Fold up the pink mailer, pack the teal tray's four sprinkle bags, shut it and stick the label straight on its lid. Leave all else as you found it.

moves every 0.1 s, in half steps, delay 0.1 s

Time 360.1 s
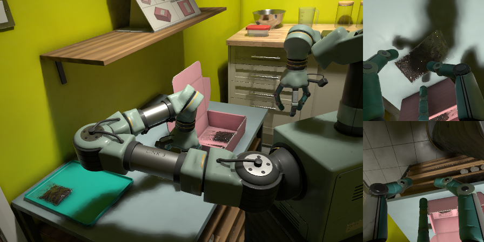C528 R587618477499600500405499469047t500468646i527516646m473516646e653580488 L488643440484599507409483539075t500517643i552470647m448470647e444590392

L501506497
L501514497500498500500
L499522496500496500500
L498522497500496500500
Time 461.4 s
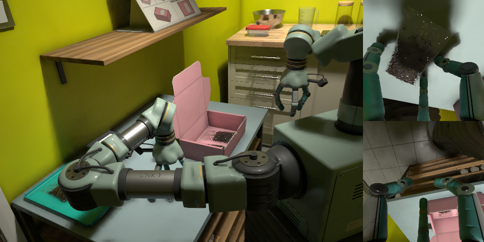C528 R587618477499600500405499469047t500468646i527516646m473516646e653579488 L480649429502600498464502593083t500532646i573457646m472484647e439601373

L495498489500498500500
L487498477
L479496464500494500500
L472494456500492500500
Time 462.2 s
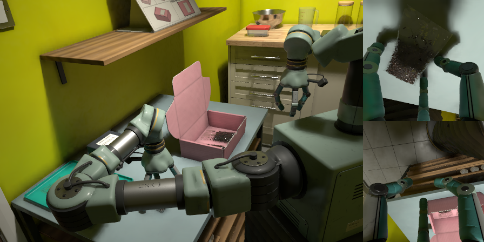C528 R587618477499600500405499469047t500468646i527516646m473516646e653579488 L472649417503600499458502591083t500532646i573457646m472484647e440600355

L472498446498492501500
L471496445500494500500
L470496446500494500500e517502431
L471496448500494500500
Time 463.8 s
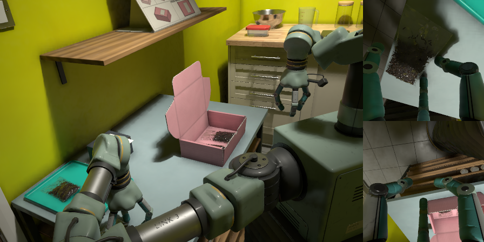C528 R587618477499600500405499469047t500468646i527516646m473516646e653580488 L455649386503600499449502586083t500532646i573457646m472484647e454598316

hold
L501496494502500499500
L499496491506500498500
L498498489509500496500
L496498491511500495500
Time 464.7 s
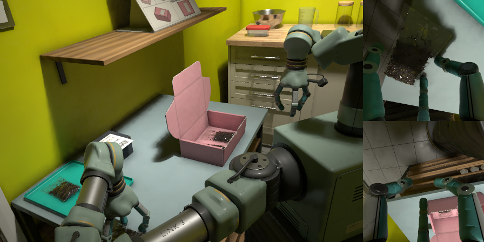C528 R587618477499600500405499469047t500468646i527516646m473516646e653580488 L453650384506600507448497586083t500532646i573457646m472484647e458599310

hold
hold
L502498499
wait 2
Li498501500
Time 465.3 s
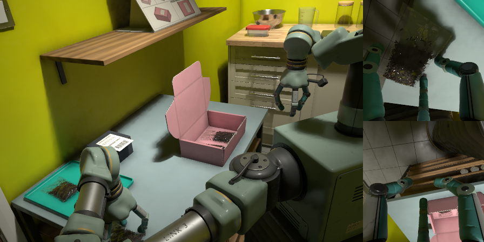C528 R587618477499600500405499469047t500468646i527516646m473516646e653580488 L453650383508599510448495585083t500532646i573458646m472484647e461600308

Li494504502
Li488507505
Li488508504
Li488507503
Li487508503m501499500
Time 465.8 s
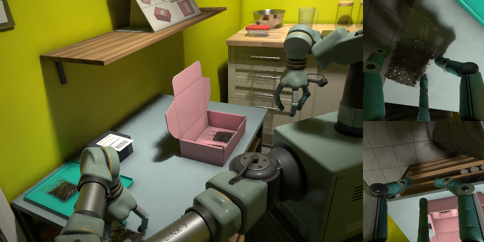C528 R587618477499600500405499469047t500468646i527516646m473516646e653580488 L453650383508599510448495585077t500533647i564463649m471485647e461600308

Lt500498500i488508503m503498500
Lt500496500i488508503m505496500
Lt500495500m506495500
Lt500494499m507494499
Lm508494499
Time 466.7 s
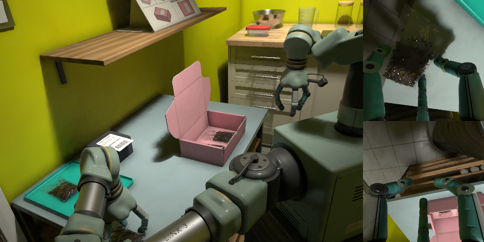C528 R587618477499600500405499469047t500468646i527516646m473516646e653580488 L453650383508599510448495585076t500531647i565463648m473481647e461600308

L503478501
L504478499
L504478499
L504478499498500501500
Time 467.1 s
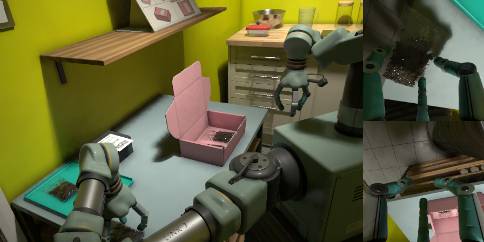C528 R587618477499600500405499469047t500468646i527516646m473516646e653580488 L453648383508599510448495585076t500530647i565463648m473481647e460599308

L503484501e490504511
hold
hold
hold
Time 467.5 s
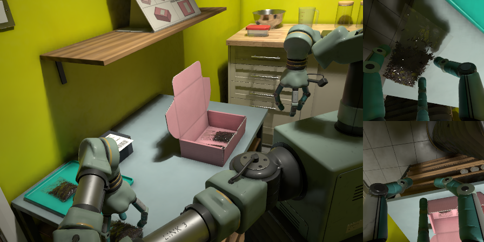C528 R587618477499600500405499469047t500468646i527516646m473516646e653580488 L453645383507599510448496585076t500530647i565463648m473481647e459599309

hold
L516492513501500502500
L531486530
L549480554501500504500
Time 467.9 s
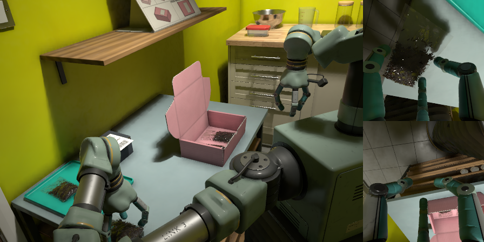C528 R587618476499600500405499469047t500468646i527516646m473516646e653580488 L455644386507599510448495585076t500530647i565463648m473481647e458599311

L560476571502500506500
L570474578501500509500
L578472580503500508500
L582468578502498506500
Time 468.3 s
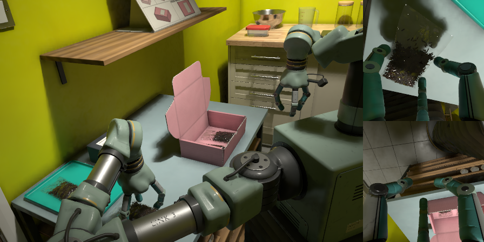C528 R587618477500600500405499469047t500468646i527516646m473516646e653580488 L465641397503599510448493585076t500530647i565463648m473481647e451599322

L581462576502498506500
L577458574502500506500
L577458574503500505500
L575460578503500505500
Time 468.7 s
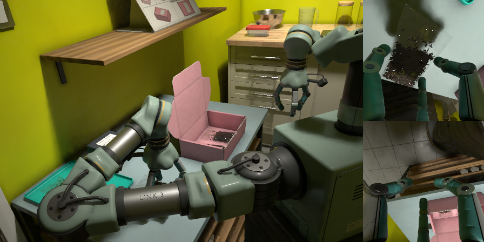C528 R587618477500600500405500469047t500468646i527516646m473516646e653580488 L479635411498599511448489585076t500530647i565463648m473481647e441597347

L574462581504500507500
L571462583503500508500
L568464582502500506500e524462651
L566466583503500505500
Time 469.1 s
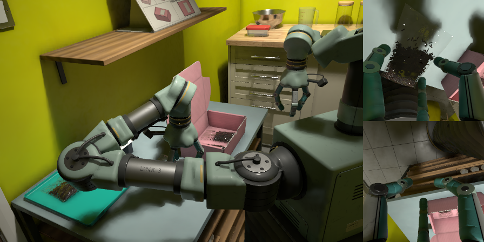C528 R587618477500600500405500469047t500468646i527516646m473516646e653579488 L493627428494599513449486585076t500530647i565463648m473481647e442590384

L563470583
L562474588502500503500
L558480593502498503500
L557486599
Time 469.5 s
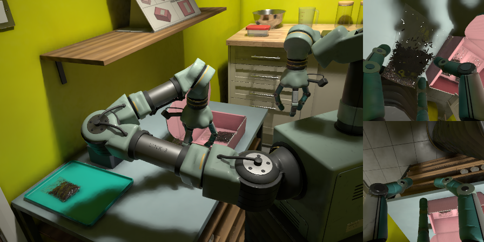C528 R587618477500600500405499469047t500468646i527516646m473516646e653579488 L503623442492599514449484584076t500530647i565463648m473481647e447586401

L556494597
L557496599
L558496600
L558496600
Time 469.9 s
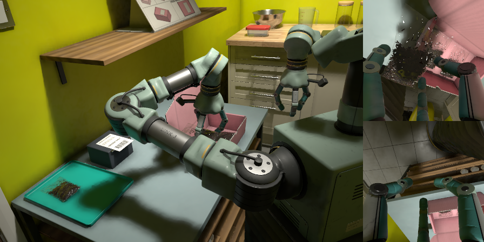C528 R587618477499600500405499469047t500468646i527516646m473516646e653579488 L514622463491599514448483584076t500530647i565463648m473481647e461582422

L558496600
L556498597
L553502592
L545520590
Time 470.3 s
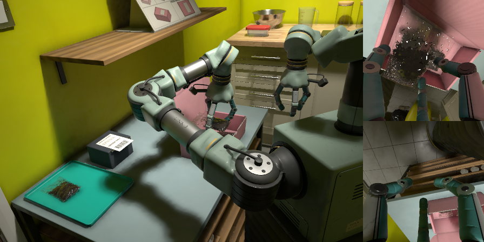C528 R587618477499600500405499469047t500468646i527516646m473516646e653579488 L523622479491599514448483584076t500530647i565463648m473481647e470580432

L533542588
L523566571
L513580549
L506578524
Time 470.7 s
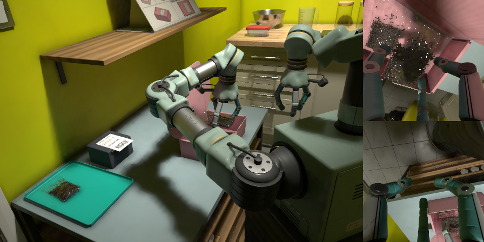C528 R587618477499600500405499469047t500468646i527516646m473516646e653579488 L529631494491599514448483584076t500530647i565463648m473481647e481584441

L499564510
L499538503
L499516498
L501502497
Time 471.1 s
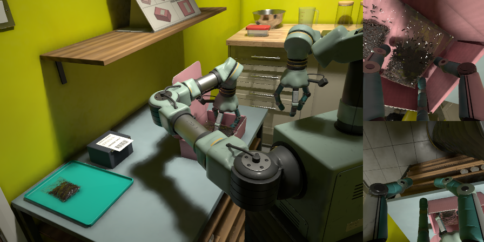C528 R587618477499600500405499469047t500468646i527516646m473516646e653579488 L530642497491598515448483584076t500530647i565463648m474481647e482592443

hold
hold
hold
L499502498
L499508498
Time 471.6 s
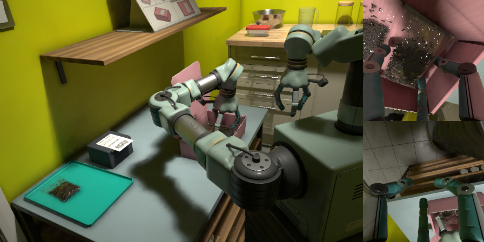C528 R587618477499600500405499469047t500468646i527516646m473516646e653580488 L530642497491598515448483584076t500530647i565463648m474481647e482593443

L499514498
L499514498
L500512500
hold
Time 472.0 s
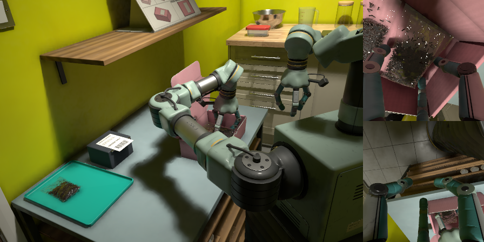C528 R587618476499600500405499469047t500468646i527516646m473516646e653580488 L530644497491598515448482584076t500530647i565463648m474481647e481594443

hold
hold
hold
hold
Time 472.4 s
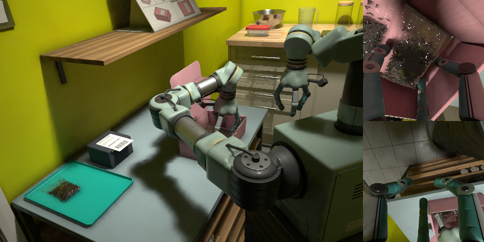C528 R587618477499600500405499469047t500468646i527516646m473516646e653579488 L530645497491599515448483584076t500530647i565463648m474481647e482595444

hold
L498498497e500510500
hold
hold
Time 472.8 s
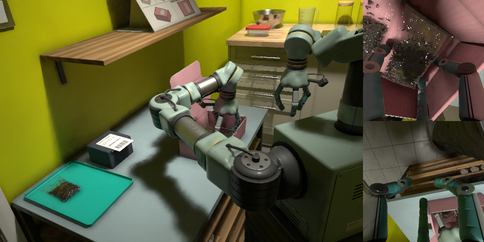C528 R587618477499600500405499469047t500468646i527516646m473516646e653580488 L530645497491598515448483584076t500530647i565463648m474481647e481596443

hold
hold
hold
Lt500503499i504498499m497507499
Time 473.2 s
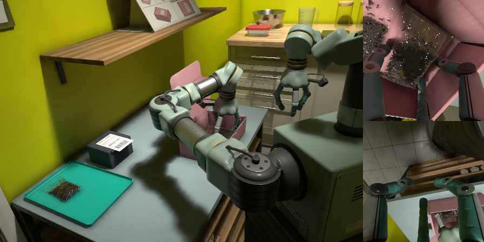C528 R587618477499600500405499469047t500468646i527516646m473516646e653580488 L530645497491598515448483584076t500530647i565463648m474481647e481596443

Lt500505499m496509498
Lt500505499m496509498
Lt500502500i503498500m499501500
Lt500498500i504497498m501496501
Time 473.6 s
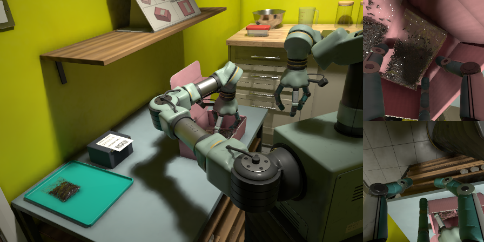C528 R587618477499600500405499469047t500468646i527516646m473516646e653580488 L529645497491598515448483584081t500535646i569461647m470490645e481596443

Li505496497m502495501
Lt500497501
hold
Lm501499500
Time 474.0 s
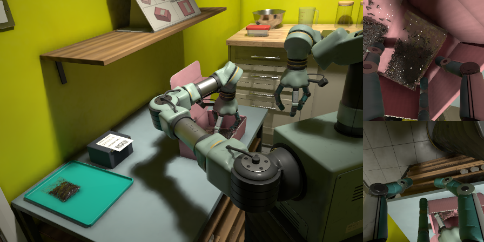C528 R587618477499600500405499469047t500468646i527516646m473516646e653580488 L529645497491598515448483584084t500533646i574457645m472485646e481596443

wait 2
L502474499
L502448499
L499416491
L494400476
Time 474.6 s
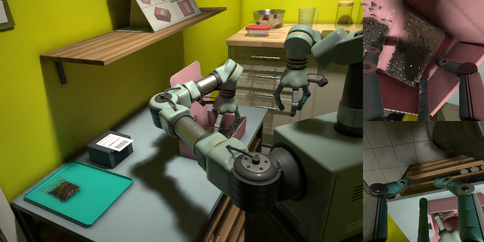C528 R587618477499600500405499469047t500468646i527516646m473516646e653580488 L530640497491598515448483584084t500532647i575457645m472484646e482590443

L481408445
L469430420
L458462403
L452482397
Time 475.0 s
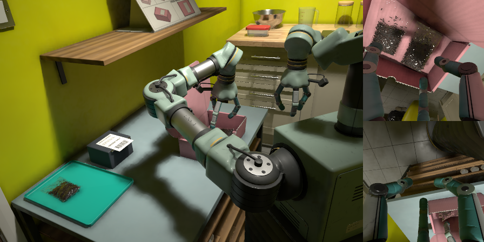C528 R587618477499600500405499469047t500468646i527516646m473516646e653580488 L527626489491598515448482584084t500532647i575457645m472484646e478582439

L447492393
L446494392e430512433
L446494387
L445496383
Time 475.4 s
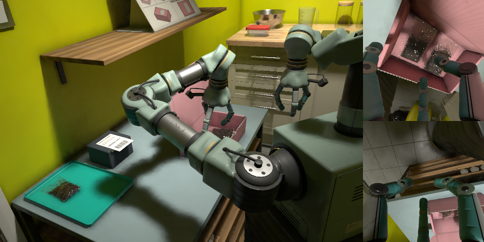C528 R587618477499600500405499469047t500468646i527516646m473516646e653580488 L518623471491598516448482584084t500532647i575457645m472484646e465582427

L444498384
L441500388
L437502396496500501500
L435504404494500499500
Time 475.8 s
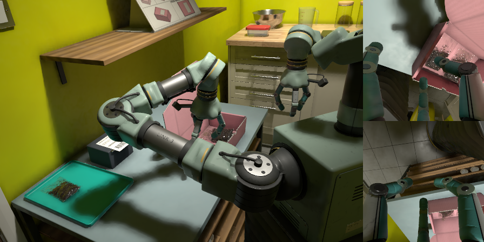C528 R587618477499600500405499469047t500468646i527516646m473516646e653580488 L506623448491598516448482584084t500532647i575457645m472484646e450584406

L440502422494500499500
L447502441494500499500
L452504452494502499500
L449508455
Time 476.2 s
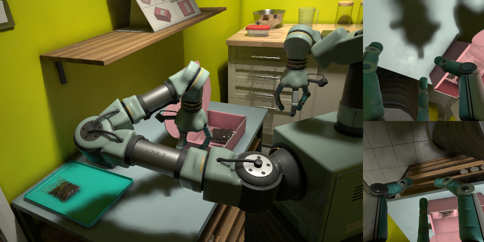C528 R587618476499600500405499469047t500468646i527516646m473516646e653580488 L495624434492599513448485584084t500532647i575457645m472484646e443587389

L428510449494500499500
L409510445493500497500
L397512448493500497500
L398512457493500497500
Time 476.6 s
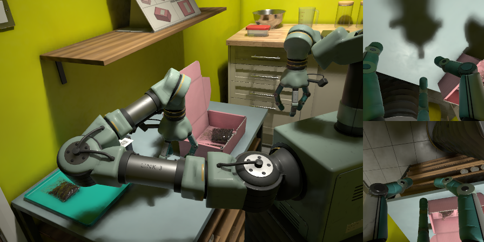C528 R587618477499600500405499469047t500468646i527516646m473516646e653580488 L483626426493599510449488585084t500532647i575457645m472484646e440590374

L400512467494502499500
L398512478494502499500
L393510486496504498500
L385508492496504498500
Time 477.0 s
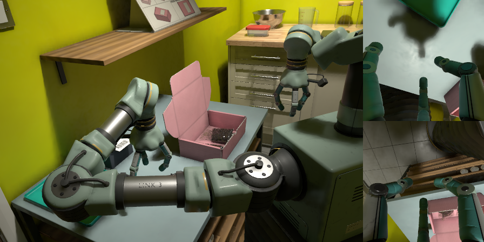C528 R587618477499600500405499469047t500468646i527516646m473516646e653580488 L464629420496600506449492586084t500532647i575457645m472484646e440594356

L376510500496504498500
L370514509494504499500
L370516520496504501500
L373518528496506501500
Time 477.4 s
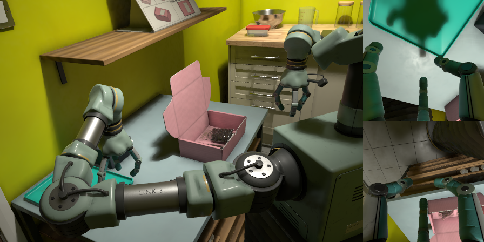C528 R587618476499600500405499469047t500468646i527516646m473516646e653580488 L442631420499600503451496587084t500532647i575457645m472484646e441596351

L378518532497506499500
L383518536497504499500
L388522540498502501500
L397526543498502501500
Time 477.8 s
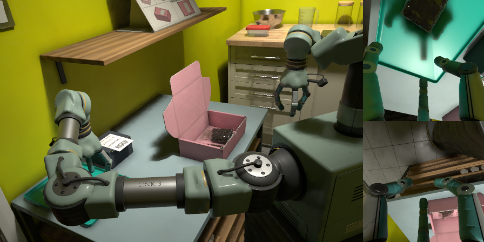C528 R587618477499600500405499469047t500468646i527516646m473516646e653580488 L417636426501600501454500589084t500532647i575457645m472484646e439595363

L417526537
L439518530
L467508519
L488500510
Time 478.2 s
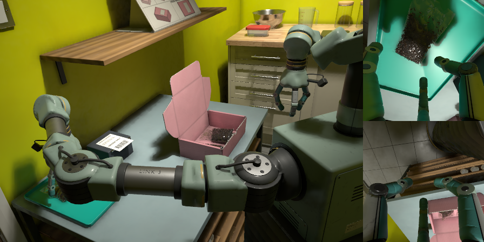C528 R587618477500600500405499469047t500468646i527516646m473516646e653580488 L402641432501600500454501589084t500532647i575457645m472484646e440595374

hold
hold
hold
hold
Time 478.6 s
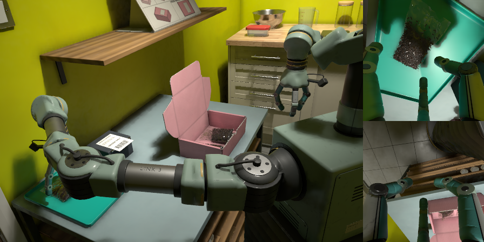C528 R587618477499600500405499469047t500468646i527516646m473516646e654580488 L401641433500600500454500589084t500532647i575457645m472484646e440595375

hold
L504496499
L506496501
hold
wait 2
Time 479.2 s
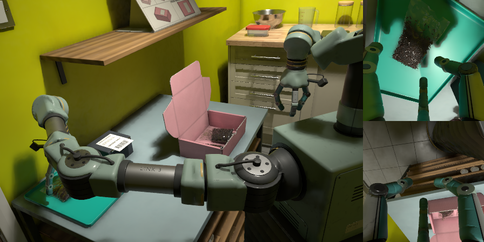C528 R587618477499600500405499469047t500468646i527516646m473516646e653580488 L401641433500600500454500589084t500532647i575457645m472484646e440595375

hold
Lt500489500i502499499m506503501
hold
Li502499499m506504501
Lm506504499
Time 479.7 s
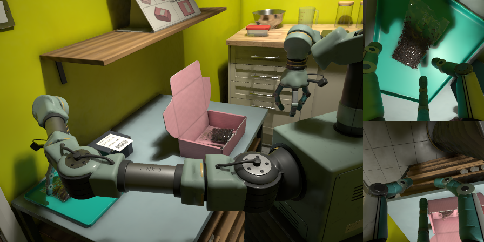C528 R587618477499600500405499469047t500468646i527516646m473516646e653580488 L401641433500600500454500589077t500524647i576456644m476486647e440595375

hold
hold
hold
hold
hold
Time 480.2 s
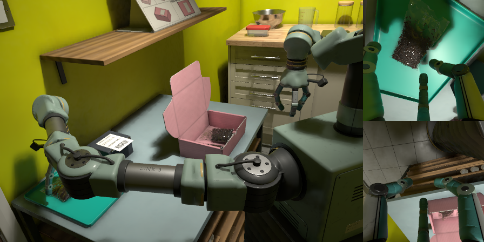C528 R587618477499600500405499469047t500468646i527516646m473516646e653580488 L401641433500600500454500589071t500521647i577456644m482489646e440595375

hold
hold
hold
L502496496
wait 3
L506502501
L507510503
L507516503502500499500
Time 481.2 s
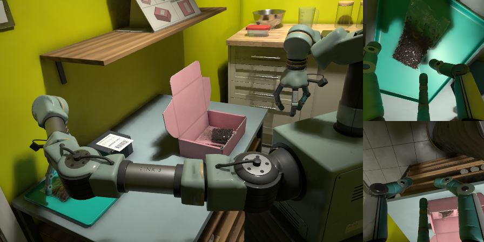C528 R587618477499600500405499469047t500468646i527516646m473516646e653580488 L401641433500600500454500589071t500521647i577456644m482489646e440595375

L506520501
L504520499
L504520499
L504520499
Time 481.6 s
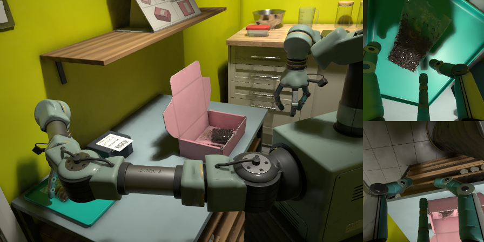C528 R587618477499600500405499469047t500468646i527516646m473516646e653580488 L402645434501600501454500589071t500521647i577456644m482490646e440597374

L502518499
L501512497
hold
L503498498
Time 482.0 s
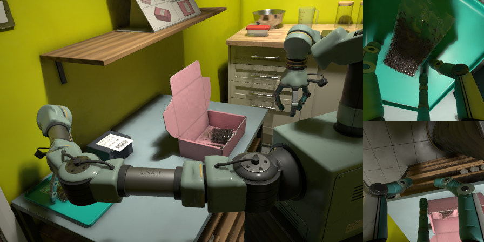C528 R587618477499600500405499469047t500468646i527516646m473516646e653580488 L402649434501600501454500589071t500521647i577456644m482490646e440598374

hold
Lt500500499
hold
L502498496499500498500
L501498494
Lt500500501m500500501
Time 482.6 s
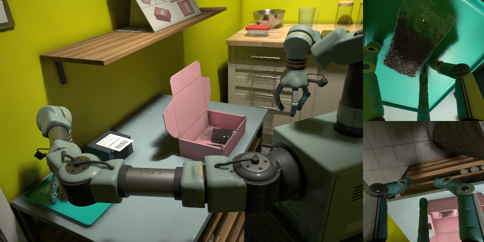C528 R587618477499600500405499469047t500468646i527516646m473516646e653580488 L402649433502600500454500589071t500521646i577456644m482490646e440598374

L501496497
Lt500501502m500499502
hold
hold
Lt500501500i494503503m500498499
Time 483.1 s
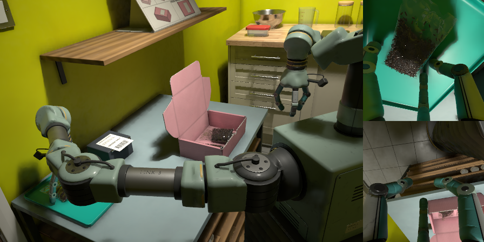C528 R587618477499600500405499469047t500468646i527516646m473516646e653580488 L402649433502600500454500589070t500521648i577456644m482490648e440598374

Lt500502499i494504503
Lt500502498i489507505m499498499
Lt500502498i489506504m500500499
Li489507504m500501499
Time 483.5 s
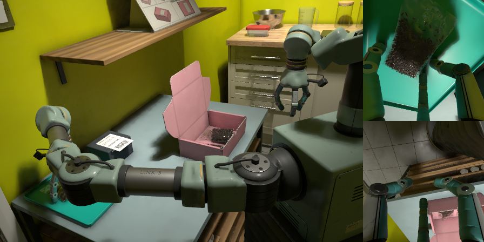C528 R587618477500600500405499469047t500468646i527516646m473516646e653580488 L401649433502600500454501589067t500522646i571459647m482488647e440598374

Lt500499500i489507504m501502500
Lt500497502i489507504
Lt500493501m503501501
Lt500493501m504500501
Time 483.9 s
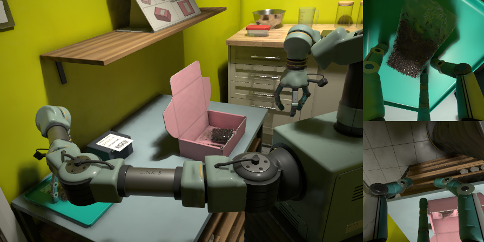C528 R587618477499600500405499469047t500468646i527516646m473516646e653580488 L401649433501600500454500589066t500523647i568460647m481491647e440598374

Lt500491500m505499500
hold
Lt500503498m499500499
Lt500505498i493505502
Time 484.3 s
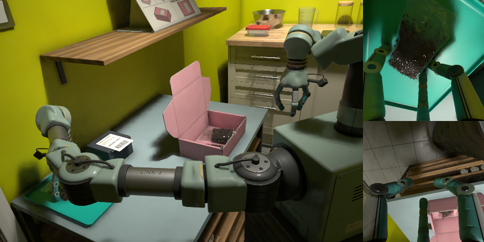C528 R587618477499600500405499469047t500468646i527516646m473516646e653580488 L401649433501600500454500589056t500516648i564463649m485490647e440598374

Lt500503499i494503502m498500500
Lt500498501i498501500m501500500
Lt500496502i501499500m502499501
Lt500499501i502499500m500498500
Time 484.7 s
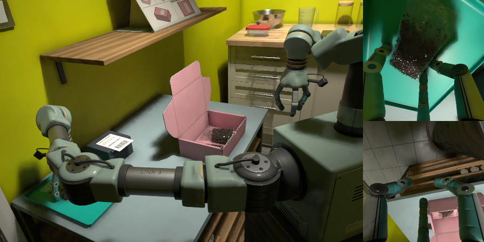C528 R587618477499600500405499469047t500468646i527516646m473516646e653580488 L401649433501600500454501589059t500519647i564464649m483490647e440598374

Lt500502500i501499500m498498500
Lt500504500m496498500
Lt500521499i503498499m483491500
Lt500538497i505497498m472485499
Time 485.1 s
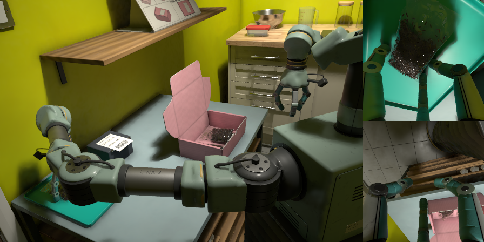C528 R587618477499600500405499469047t500468646i527516646m473516646e653580488 L402649433501600500454501589063t500521647i565462649m481487647e440598374

Lt500550494i506496497m467482498
Lt500538496i506496497m462479496
Lt500522500m465481494
Lt500507503i502499499m484491499
